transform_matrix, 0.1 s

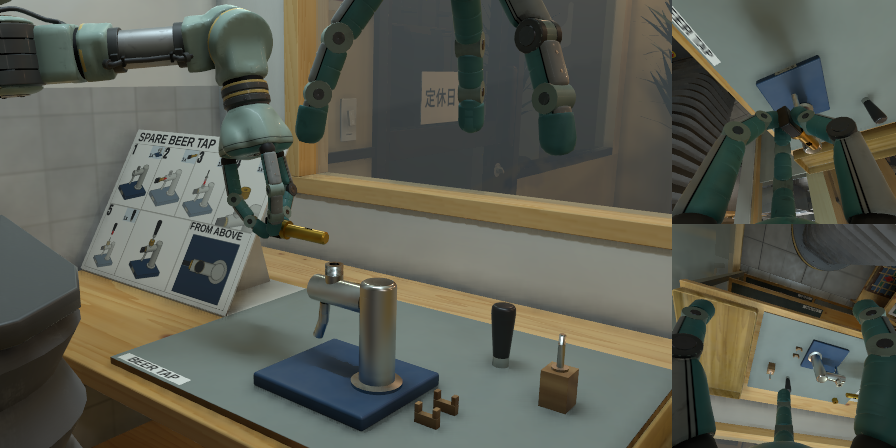R 421 -137 351, 0 0 -100, 0 100 0, 142, tips 0 -82 147, 71 41 147, -71 41 147. L 558 284 193, 3 -29 -96, 95 31 -6, 7, tips 0 16 149, 7 -6 148, -6 -6 147. Base. Camera 108 -437 379, 59 78 -21, 80 -61 1
right matrix: -1.000 0.002 -0.003 0.421 0.002 1.000 0.000 -0.137 0.003 0.000 -1.000 0.351; gripper: 0.142; thumb: 0.000 -0.082 0.147; index: 0.071 0.041 0.147; middle: -0.071 0.041 0.147
left matrix: -0.313 0.949 0.029 0.558 0.905 0.308 -0.292 0.284 -0.287 -0.065 -0.956 0.193; gripper: 0.007; thumb: 0.000 0.016 0.149; index: 0.007 -0.006 0.148; middle: -0.006 -0.006 0.147
base: 0.000 0.000 0.000

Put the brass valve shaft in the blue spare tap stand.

right matrix: -1.000 0.002 -0.002 0.421 0.002 1.000 0.001 -0.137 0.002 0.001 -1.000 0.351
left matrix: -0.086 0.995 0.041 0.557 0.938 0.095 -0.332 0.309 -0.334 0.010 -0.942 0.143; gripper: 0.000; thumb: 0.000 -0.005 0.139; index: 0.007 0.009 0.144; middle: -0.005 0.008 0.143
